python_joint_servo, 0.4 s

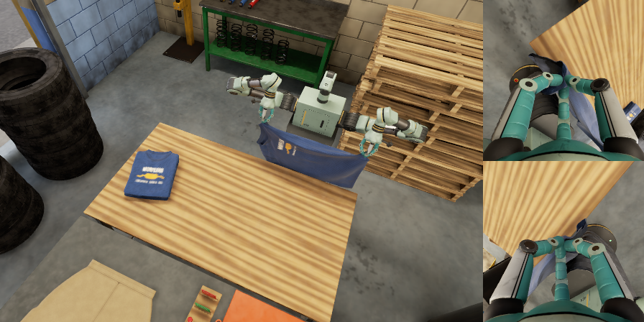R joints 126 59 -67 129 -118 145 16, 324 -272 366, 38 0 -93, -92 -7 -38, 0, tips 0 -8 144, 1 8 142, -7 -2 142. L joints 149 69 -95 126 -110 133 12, 322 328 366, 38 0 -92, 92 1 38, 3, tips 0 9 144, 9 -5 144, -8 -4 143. Torso joints 287. Base. Camera 1538 62 1604, -57 -21 -80, -40 91 4
right.servo_j([2.198, 1.024, -1.162, 2.246, -2.067, 2.534, 0.271])
right.gripper.move(0.000)
right.move_thumb(0.000, -0.008, 0.144)
right.move_index(0.001, 0.008, 0.142)
right.move_middle(-0.007, -0.002, 0.142)
left.servo_j([2.597, 1.200, -1.660, 2.205, -1.926, 2.313, 0.217])
left.gripper.move(0.003)
left.move_thumb(0.000, 0.009, 0.144)
left.move_index(0.009, -0.005, 0.144)
left.move_middle(-0.008, -0.004, 0.143)
torso.move(0.287)
base.move(0.000, 0.000, 0.000)

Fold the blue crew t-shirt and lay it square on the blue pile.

right.servo_j([2.210, 1.027, -1.149, 2.260, -2.054, 2.545, 0.280])
right.gripper.move(0.036)
right.move_thumb(0.000, 0.020, 0.123)
right.move_index(-0.025, -0.015, 0.113)
right.move_middle(0.026, -0.015, 0.112)
left.servo_j([2.614, 1.207, -1.653, 2.219, -1.920, 2.328, 0.218])
left.gripper.move(0.032)
left.move_thumb(0.000, -0.017, 0.125)
left.move_index(-0.023, 0.014, 0.113)
left.move_middle(0.023, 0.014, 0.113)
base.move(0.065, 0.000, 0.000)
